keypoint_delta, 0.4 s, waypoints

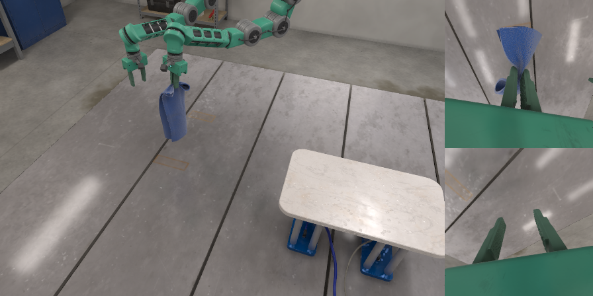R -398 887 1419, 0 100 0, -69 0 -72, 56. L -201 823 1275, -9 99 -6, -73 -2 68, 8. Base. Camera 1224, 1 68 73, 100 -2 0

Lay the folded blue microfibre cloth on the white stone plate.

R500500499500499501500500501 L500500500504499496497499502 B476601452
